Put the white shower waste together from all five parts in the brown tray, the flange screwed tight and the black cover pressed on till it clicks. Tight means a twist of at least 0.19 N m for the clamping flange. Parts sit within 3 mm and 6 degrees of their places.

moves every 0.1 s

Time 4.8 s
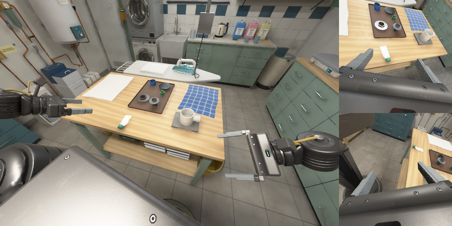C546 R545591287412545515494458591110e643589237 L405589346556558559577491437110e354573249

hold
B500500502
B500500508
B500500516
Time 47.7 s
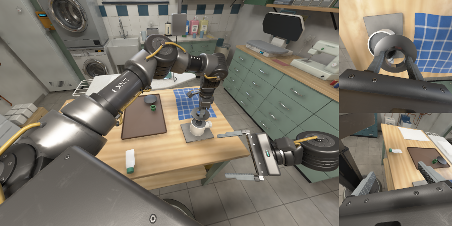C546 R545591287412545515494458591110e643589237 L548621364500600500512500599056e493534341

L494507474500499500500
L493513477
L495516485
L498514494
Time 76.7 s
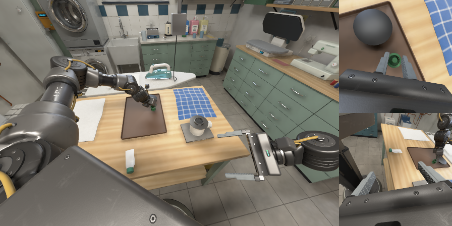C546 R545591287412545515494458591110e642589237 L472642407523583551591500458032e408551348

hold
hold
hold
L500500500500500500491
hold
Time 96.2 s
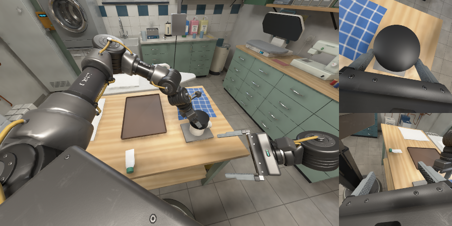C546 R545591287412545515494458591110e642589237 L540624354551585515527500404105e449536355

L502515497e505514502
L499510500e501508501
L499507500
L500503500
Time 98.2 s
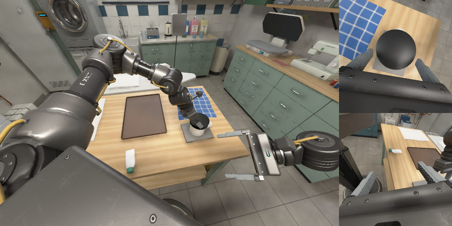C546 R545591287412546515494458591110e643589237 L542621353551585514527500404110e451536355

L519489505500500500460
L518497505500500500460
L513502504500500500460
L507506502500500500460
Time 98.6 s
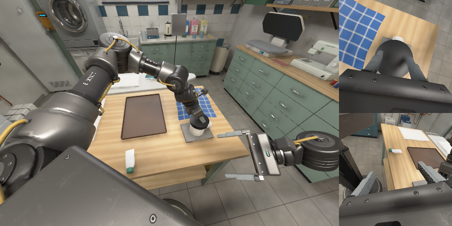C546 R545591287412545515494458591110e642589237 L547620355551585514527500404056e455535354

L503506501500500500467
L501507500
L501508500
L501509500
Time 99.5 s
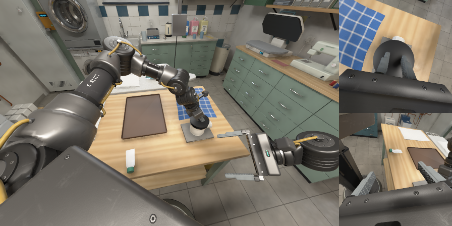C546 R545591288412546515494458591110e643589237 L549622356551585515527501404030e458538355

L502498501
L501485500499500500540
L498466500499500500540e492474496
L493453498499500500540e487465494
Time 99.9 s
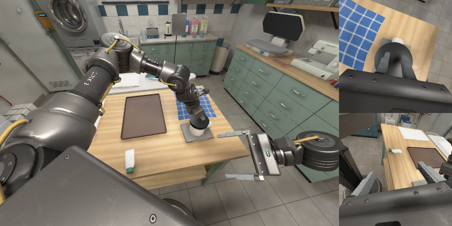C546 R545591287412545515494458591110e642589236 L548617355551585514527500404030e456533353

L491455497500500500540e487467493
L493467497500500500540
L497484499500500500540
L500494501500500500537
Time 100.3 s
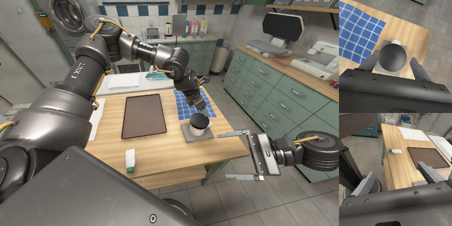C546 R545591287412546515494458591110e643589237 L546603355551585515527500404087e453524352

hold
hold
hold
hold
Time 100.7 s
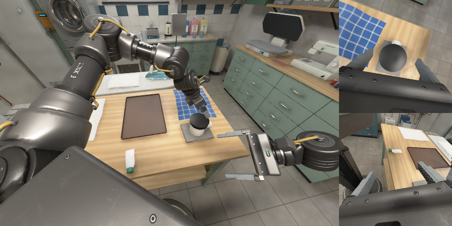C546 R545591287412545515494458591110e642589237 L546603355551585515527500404110e452523351

hold
L500501500
hold
hold
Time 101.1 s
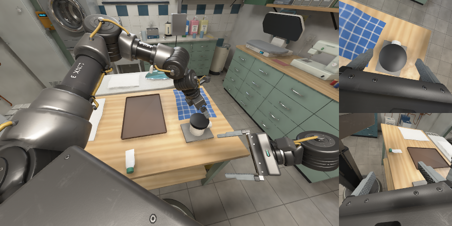C546 R545591287412545515494458591110e642589237 L546603355551585515527500404110e452523351

hold
hold
hold
hold
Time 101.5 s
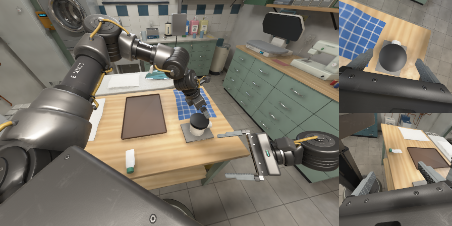C546 R545591287412545515494458591110e642589237 L546603355551585515527500404110e452523351

hold
hold
hold
hold
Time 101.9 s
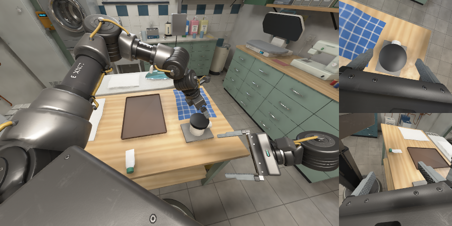C546 R545591287412545515494458591110e642589237 L546603355551585515527500404110e452523351

done
